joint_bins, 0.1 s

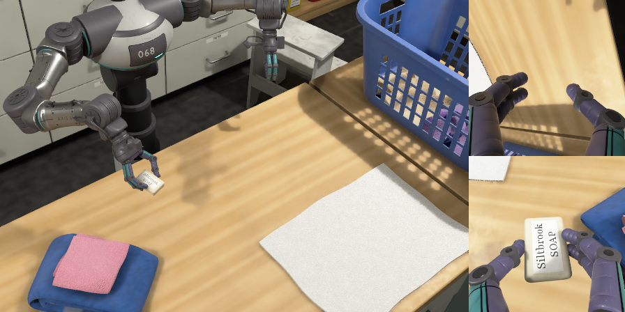R joints 80 52 121 88 -112 -69 111, 491 -237 149, 69 18 -70, 23 -97 -3, 30, tips 0 -23 96, 8 17 97, -8 20 97. L joints 80 69 124 118 -91 -86 18, 349 220 139, 42 -24 -87, -76 44 -49, 32, tips 0 22 96, 8 -21 97, -8 -21 97. Torso joints 300. Camera 1234 -649 1076, -53 46 -71, 61 79 5

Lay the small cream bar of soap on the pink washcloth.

127 128 129 122 119 127 135 46 128 128 128 128 128 128 128 128 128 127 128 128 129 128 129 128 101 128 128 128 128 128 128 128 128 128 129
